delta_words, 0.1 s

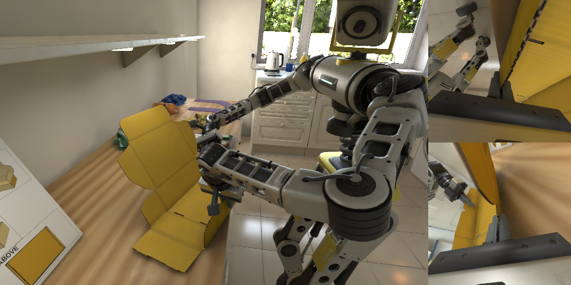R -31 440 850, -16 37 -91, -75 56 36, 2. L 51 445 594, 22 88 43, -90 1 44, 3. Base. Camera 487, 1 40 92, 100 -2 0

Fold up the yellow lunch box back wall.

R left 2 tipright 2 close 2 L left 1 down 2 away 1 tipaway 1 close 3 B500500500
